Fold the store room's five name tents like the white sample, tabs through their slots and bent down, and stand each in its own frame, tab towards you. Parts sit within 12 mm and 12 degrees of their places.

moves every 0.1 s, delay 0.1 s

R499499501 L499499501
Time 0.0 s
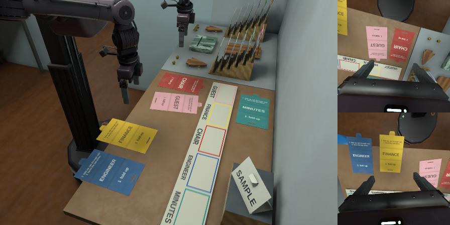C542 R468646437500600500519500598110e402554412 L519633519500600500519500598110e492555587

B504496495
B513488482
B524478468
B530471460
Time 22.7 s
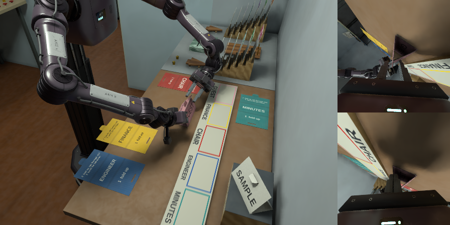C542 R522694452554560559416546530001e422608397 L527684475445542428579555472030e508611565

hold
R498503501
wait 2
R498502501499500498500 L499493493497500494500
R497501501498500496500 L499488483494500488500
R497501501498500497500 L495490478494500486500
L491495477495500485500
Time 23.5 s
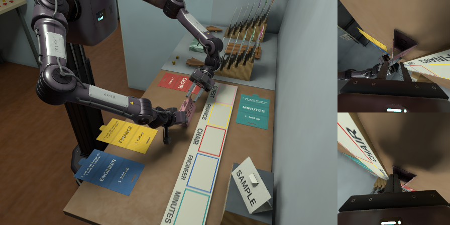C542 R522694452556559558418549530001e421608397 L527681472449544426583546470030e508611568

L490500484495500485500
L491505494495500488500
L492508501497500493500
L494510503
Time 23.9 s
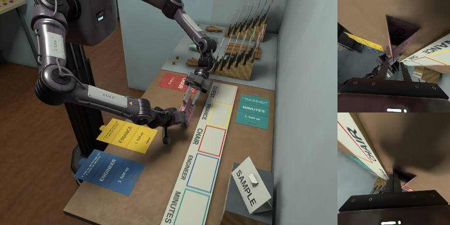C542 R522694452557559558419550529001e421608397 L524681464458548423591526467031e507614573

L496509502
L499508501
L501506500
L503505500
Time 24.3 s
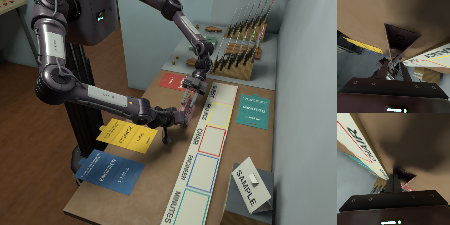C542 R522694452557559557419550529001e421608397 L522685465459548422591523467031e506616573

L502503500
R499500501 L501501500
L501500500
R499499501 L501498501
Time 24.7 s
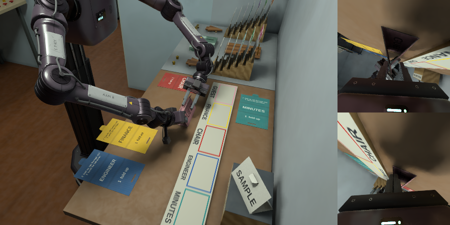C542 R522694452557559557419550529001e421608397 L523687465459548422591524466031e506616571

R499497501 L501496501
R499495501 L501495501
R499494501 L501494501
R499494501 L501494501
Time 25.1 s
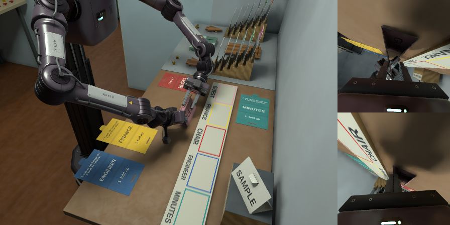C542 R522693452557559557419550530001e421608397 L524686464459548422591524467031e506616572

R500494501 L501494501
R500495501 L501494501
R501495501 L502495500
R501495500 L502494500
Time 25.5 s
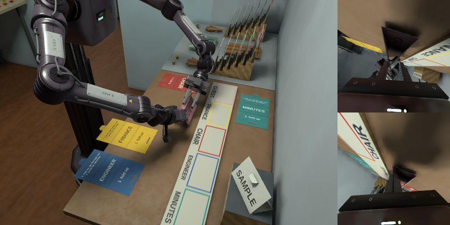C542 R522691452557559557419550530001e420607396 L524684464459548422591524467031e506615572

R501494501 L502494500
R501494501 L502494500
R501494501 L502494500
R501495500 L502495500
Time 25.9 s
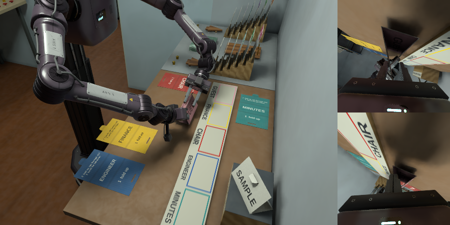C542 R523689451557559557419550530001e421606396 L525682464459548422591524467031e507614572

R502495500 L503495500
R502495500 L503495500
R502494500 L503494499
R502494500 L503494499
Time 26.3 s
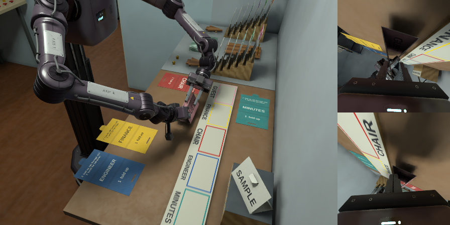C542 R525687451557559557419550530001e421606396 L526680463459548422591524467031e507613572

R502495500500499499500 L503495500
R501496501 L502496500
hold
hold
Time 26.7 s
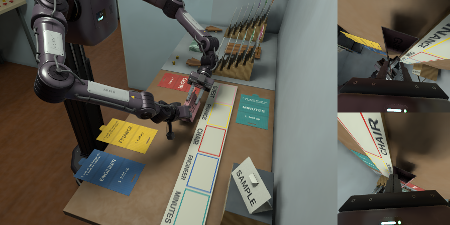C542 R526686450557559557419550530001e421605396 L528678463459548422591524467031e508612571

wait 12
L500497502
L499488504
L501477507499499498500
L507468515498500494500
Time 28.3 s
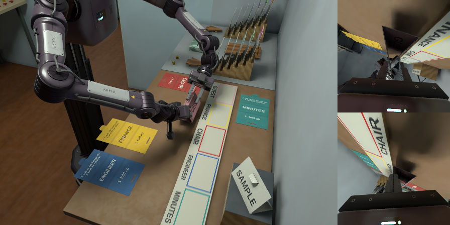C542 R526685450557559557419550529001e421605396 L528676463459548422591524467031e508612572

R501498502 L510465522496500490500e503484531
R506498510 L498477524494500486500
R512498519e518503507 L480493523494500483500
R518498529e526506511 L472500522494500482500
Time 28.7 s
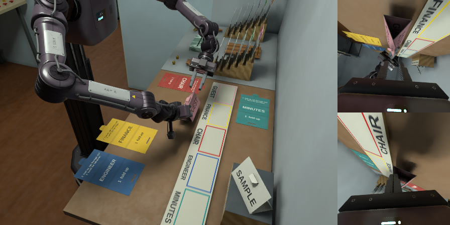C542 R527685452557559558419550529001e423605396 L530664471467549419594508466030e508607587

R523497536e529509515 L472499522493500482500
R525498538e531510518 L472500522493500482500
R526497538 L471500522493500482500
R525498537 L471500521493500482500
